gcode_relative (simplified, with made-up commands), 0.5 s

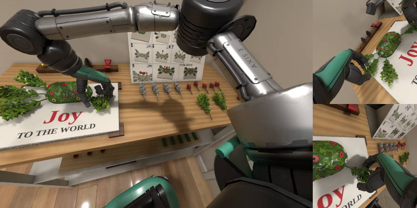R 502 -17 852, -29 13 -95, 40 -89 -24, 55, tips 14 10 124, 23 81 126, 6 81 125, -10 40 61, -22 40 54. L 594 234 921, 7 -5 -100, -76 65 -9, 22, tips 15 -28 124, 24 -65 126, 6 -65 125, -10 -40 66, -22 -39 60. Base. Head -30 36. Camera 194 -44 1161, 51 -40 -76, -48 -87 14

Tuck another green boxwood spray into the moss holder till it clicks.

T1 G91 G1 X1.2 Y-0.4 Z2.6 A0.0 B0.0 C0.0 S70.4
T1 M100 (thumb) 0.3 -7.2 0.0
T1 M100 (index) -0.1 7.8 -1.0
T1 M100 (middle) 0.1 8.2 0.1
T1 M100 (ring) 0.1 -0.2 3.4
T1 M100 (little) -0.1 -0.7 5.1
T2 G91 G1 X0.0 Y0.0 Z0.0 A0.0 B0.0 C0.0 S22.4
